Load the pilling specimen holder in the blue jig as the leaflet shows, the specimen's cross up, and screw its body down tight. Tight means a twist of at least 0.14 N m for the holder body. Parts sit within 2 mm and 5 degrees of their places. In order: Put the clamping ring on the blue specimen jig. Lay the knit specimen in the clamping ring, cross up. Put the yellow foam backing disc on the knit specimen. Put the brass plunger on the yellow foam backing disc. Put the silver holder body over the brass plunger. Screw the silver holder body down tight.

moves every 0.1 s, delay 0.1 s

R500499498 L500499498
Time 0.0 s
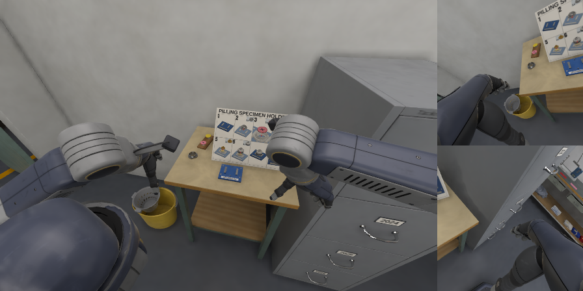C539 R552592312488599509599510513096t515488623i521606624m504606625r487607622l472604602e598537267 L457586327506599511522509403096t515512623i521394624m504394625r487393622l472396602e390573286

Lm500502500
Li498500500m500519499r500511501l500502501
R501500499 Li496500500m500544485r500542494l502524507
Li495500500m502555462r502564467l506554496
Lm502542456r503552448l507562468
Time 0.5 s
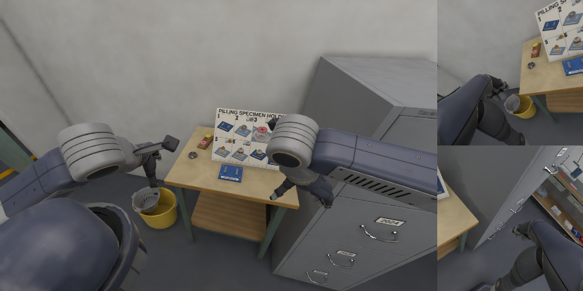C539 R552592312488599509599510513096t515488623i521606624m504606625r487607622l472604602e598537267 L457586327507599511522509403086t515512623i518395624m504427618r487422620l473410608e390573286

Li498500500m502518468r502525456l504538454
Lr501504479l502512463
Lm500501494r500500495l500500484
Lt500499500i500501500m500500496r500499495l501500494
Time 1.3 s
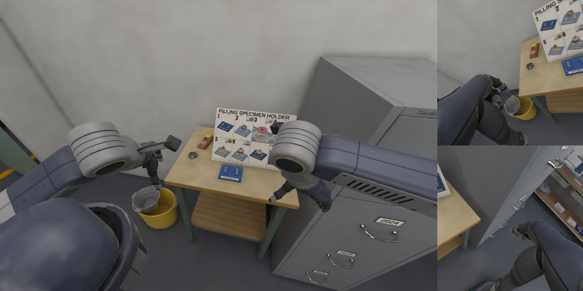C539 R551596312483598511598515512096t515488623i521606624m504606625r487607622l472604602e600540266 L457589332505599511517510402056t515502624i516405625m506456574r490460567l479461559e391575286

R500536495506503513500e519515487 L501520542506513507500t500494501i500507501r500500499
R501538490506503513500e523524485 L500520544508514507500t501478499i501521499m500500498r500500497l500499498
R501534487505503512500e521532486 L499520545508514507500t500493500i500506500m501500500r500500499l500499500
R501527489504503510500e517530488 L499520545508514507500t501480497i501518497m500500498r500499498l500500499e504514498
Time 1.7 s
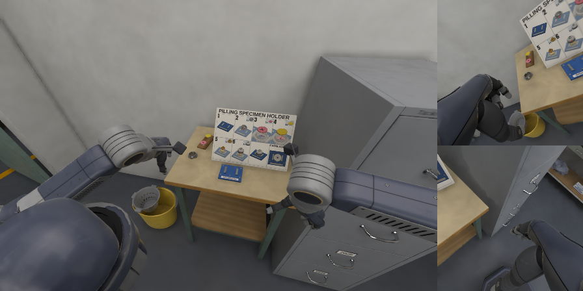C539 R551612310466592520594533510096t515488623i521606624m504606625r487607622l472604602e608546261 L457597351498598518497518402030t516485625i516424626m506456573r490460565l479461558e392583285

R500517493503502506500 L499521545508514506500t499508500i499491500m500500501r500500501l500500501e505512500
R500506497501501502500 L499521546507515506500e505511504
L499521546505515506500e506507511
R500499499 L500521546503514505500r500500501e507502517
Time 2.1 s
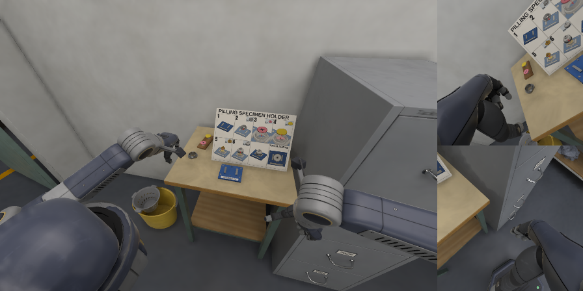C539 R550618308460588524592539508096t515488623i521606624m504606625r487607622l472604602e613555257 L456607372493596527474525407035t515487625i515419625m506456574r490460565l479461559e394588286

L501522546502514505500e508497522
L502522546501513506500
L502522545500512507500
L503523543499512507500
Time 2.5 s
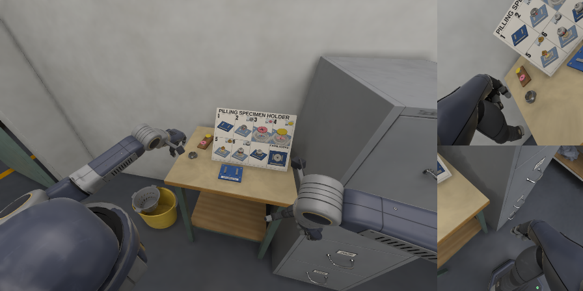C539 R550617308460589524592539508096t515488623i521606624m504606625r487607622l472604602e613554257 L457617392490595529454522414038t515490625i515417625m506456574r490460566l478461559e397587295

L503523541498511507500
L503523539497510507500e522491534
L504523536497509508500
L504523534498508508500
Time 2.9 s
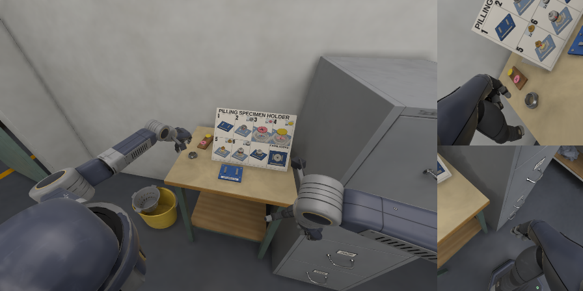C539 R550617307460589524592539508096t515488623i521606624m504606625r487607622l472604602e613554257 L457628410484595527439512422038t515490625i515417625m506456574r490460566l478461559e405584309

L504524531498507507500
L504526527499507507500
L503525520500507506500
L502520513501506504500
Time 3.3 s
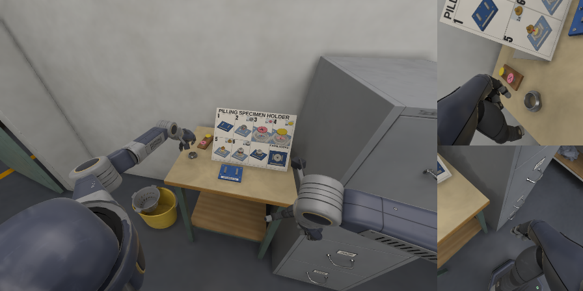C539 R550617307460589524592539508096t515488623i521606624m504606625r487607622l472604602e613554257 L458640423476594526430501429038t515490625i515417625m506456574r490460566l478461559e418585321

L501512506501504502500
L501504501
hold
hold
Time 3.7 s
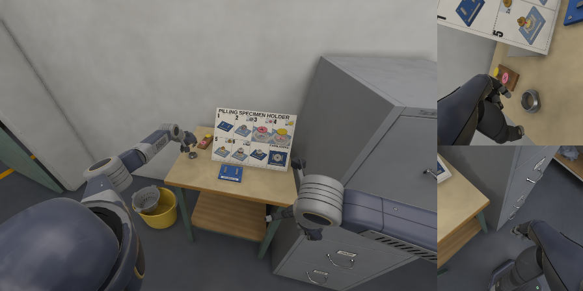C539 R550617307460589524592539508096t515488623i521606624m504606625r487607622l472604602e613554257 L458644426475593527426500433038t515490625i515417625m506456574r490460566l478461559e424587324

hold
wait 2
R501499498 L501497498
L501497497
hold
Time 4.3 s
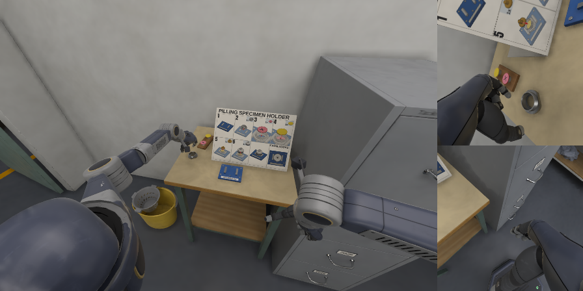C539 R550617307460589524592539508096t515488623i521606624m504606625r487607622l472604602e613554257 L459644426475593528426500432038t515490625i515417625m506456574r490460566l478461559e424587324

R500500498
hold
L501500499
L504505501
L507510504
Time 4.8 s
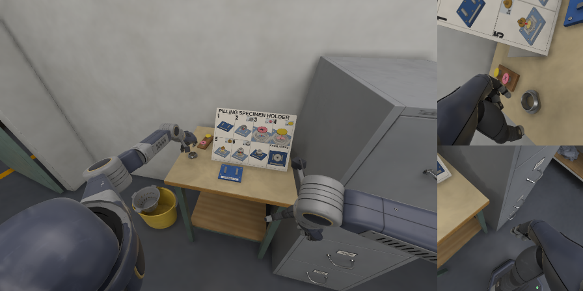C539 R550617307460589524592539508096t515488623i521606624m504606625r487607622l472604602e613554257 L459644426475593528426500432038t515490625i515417625m506456574r490460566l478461559e424587323

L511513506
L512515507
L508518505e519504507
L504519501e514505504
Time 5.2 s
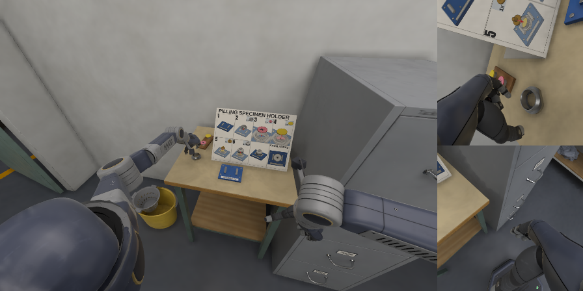C539 R550617307460589524592539508096t515488623i521606624m504606625r487607622l472604602e613554257 L463651429475593527426500432038t515490625i515417625m506456574r490460566l478461559e430589326

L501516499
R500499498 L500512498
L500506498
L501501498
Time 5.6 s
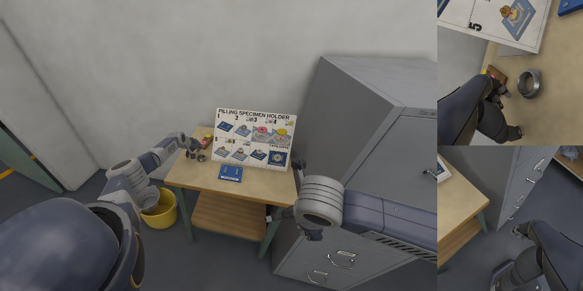C539 R550617307460589524592539508096t515488623i521606624m504606625r487607622l472604602e613554257 L463658430475593527426500432038t515490625i515417625m506456574r490460566l478461559e434592327

hold
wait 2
L500496498
L501488499500499500500
L501481499499497498500
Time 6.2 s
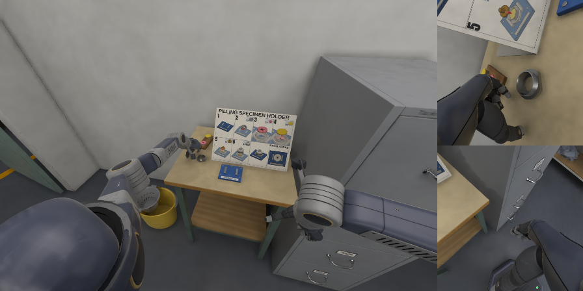C539 R550617307460589524592539508096t515488623i521606624m504606625r487607622l472604602e613554256 L463658430475593528426500432038t515490625i515417625m506456574r490460566l478461559e434592327

L502483496500494494500
L503489494501490491500
L505493493501488488500
L506493493502487487500
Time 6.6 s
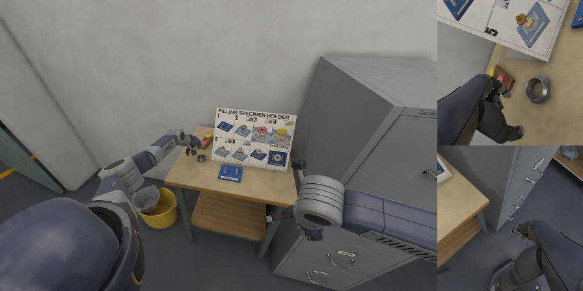C539 R550617307460589524592539508096t515488623i521606624m504606625r487607622l472604602e613554257 L464652429480595526433506426038t515490625i515417625m506456574r490460566l478461559e430591326

L507494492502487487500e488503492
L507494491501488488500
L507493491499488488500
L508493491497488487500
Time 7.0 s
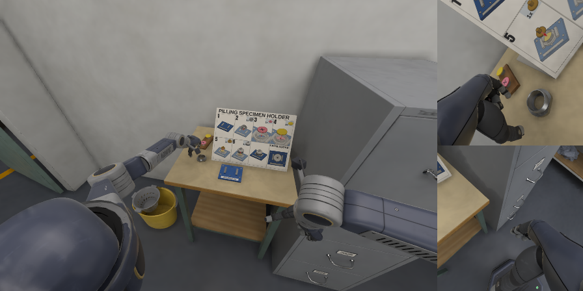C539 R550617307460589524592539508096t515488623i521606624m504606625r487607622l472604602e613554257 L467650426493597525450519415038t515490625i515417625m506456574r490460566l478461559e424592322

L508493492495487488500
L509493492493488489500
L509492492491488491500
L509493492489489492500
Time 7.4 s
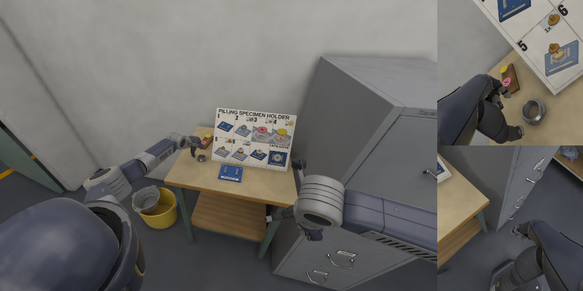C539 R550617307460589524592539508096t515488623i521606624m504606625r487607622l472604602e613554257 L471647423507598518470519406038t515490625i515417625m506456574r490460566l478461559e423594320

L509493492488489493500
L508494493488490494500
L506495494491491494500e506492508
L504497495494493495500
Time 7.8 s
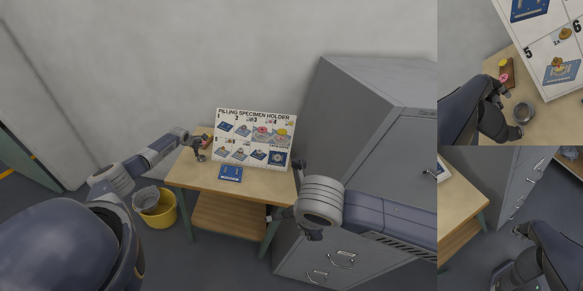C539 R550617307460589524592539508096t515488623i521606624m504606625r487607622l472604602e613554257 L475645419516599503488505401038t515490625i515417625m506456574r490460566l478461559e425592323

L501498497497496498500
hold
hold
L501499498501500500500
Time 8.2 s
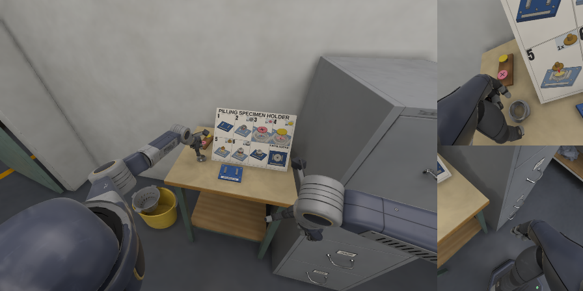C539 R550617307460589524592539508096t515488623i521606624m504606625r487607622l472604602e613554257 L476644418520598498495499400038t515490625i515417625m506456574r490460566l478461559e426590324

hold
hold
L500498499500498499500
L500498499501496499500
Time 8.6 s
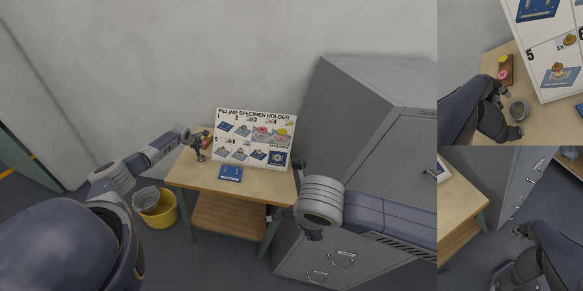C539 R550617307460589524592539508096t515488623i521606624m504606625r487607622l472604602e613554257 L476645418520598499495500400038t515490625i515417625m506456574r490460566l478461559e425590323

L500498498500496500500
L500498498500496501500
L501498499500497500500
L501499499500499500500
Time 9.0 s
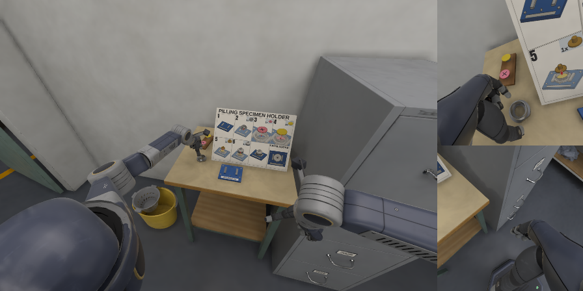C539 R550617307460589524592539508096t515488623i521606624m504606625r487607622l472604602e613554257 L476644418521598501501500400038t515490625i515417625m506456574r490460566l478461559e425590323

hold
hold
L500503500500505500500
L500507503500510500500
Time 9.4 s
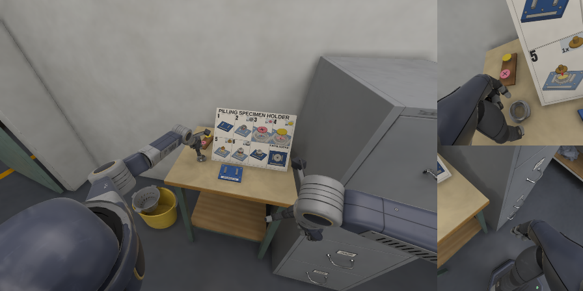C539 R550617307460589524592539508096t515488623i521606624m504606625r487607622l472604602e613554257 L476644418521598500501500400038t515490625i515417625m506456574r490460566l478461559e425590323

L500508505500514500500
L501507506500516500500
L500507506500516500500
L501508505500516500500
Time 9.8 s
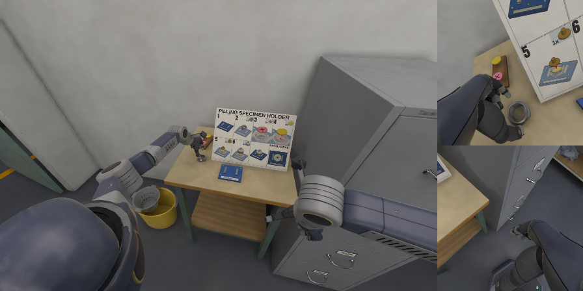C539 R550617307460589524592539508096t515488623i521606624m504606625r487607622l472604602e613554257 L476648421520598495480499402038t515490625i515417625m506456574r490460566l478461559e430592325

L501512504501513500500
L501516503501510500500
L500518500
L500515498
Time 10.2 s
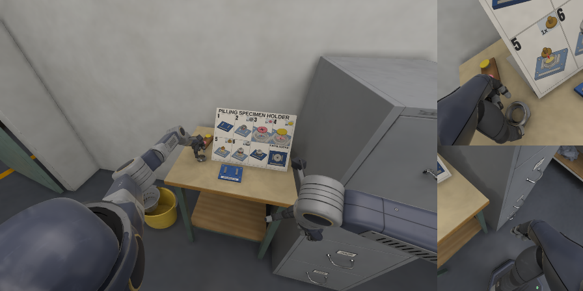C539 R550617307460589524592539508096t515488623i521606624m504606625r487607622l472604602e613554257 L476655423520598492463500407038t515490625i515417625m506456574r490460566l478461559e438592328

L500508498
hold
hold
L500499498
L500499498t501495500i500504500
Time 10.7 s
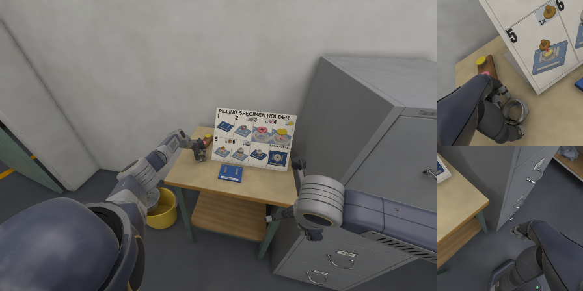C539 R550617307460589524592539508096t515488623i521606624m504606625r487607622l472604602e613554257 L476658423519598492463500407038t515490625i515417625m506456574r490460566l478461559e441594329

Lt501494500i500505500
Lt500494500i500505500
Lt500501500i500505500
Lt500496500i500505500r500500499
Lt500494499i500506499m500500498r500500498l500500498
